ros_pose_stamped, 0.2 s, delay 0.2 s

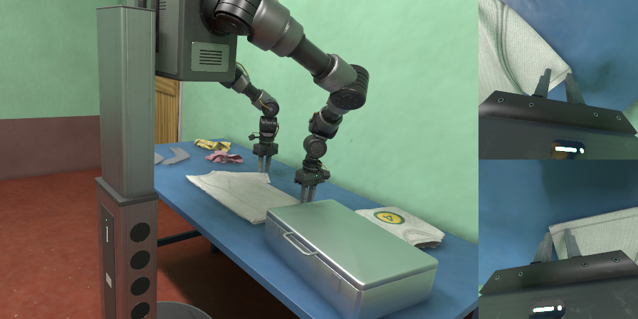R 476 -210 31, 0 0 -100, -100 4 0, 25. L 577 139 30, 0 -1 -100, 100 -4 0, 29. Base. Camera -501 -994 541, 61 74 -29, 78 -61 8
right_pose: {position: {x: 0.4759, y: -0.2097, z: 0.0311}, orientation: {x: -0.691, y: 0.723, z: 0.002, w: 0.000}}
right_gripper: {position: 0.0249}
left_pose: {position: {x: 0.5770, y: 0.1395, z: 0.0305}, orientation: {x: 0.721, y: 0.693, z: -0.002, w: 0.001}}
left_gripper: {position: 0.0287}
base: {forward: 0.0000, left: 0.0000, turn_left: 0.000}

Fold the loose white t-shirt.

right_pose: {position: {x: 0.4755, y: -0.2092, z: 0.0228}, orientation: {x: -0.691, y: 0.723, z: 0.001, w: 0.001}}
left_pose: {position: {x: 0.5792, y: 0.1394, z: 0.0224}, orientation: {x: 0.721, y: 0.693, z: 0.002, w: 0.002}}
